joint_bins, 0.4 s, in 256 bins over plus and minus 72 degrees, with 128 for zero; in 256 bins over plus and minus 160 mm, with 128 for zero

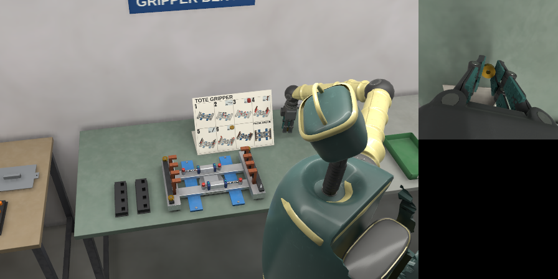R joints 98 72 50 78 -81 -59 -43, 670 -747 64, -1 -1 -100, -71 70 0, 23. Torso joints 836. Base. Camera -256 759 1568, 52 -51 -68, -69 -72 2

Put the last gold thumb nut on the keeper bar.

134 133 127 137 122 124 121 34 128 128 128 128
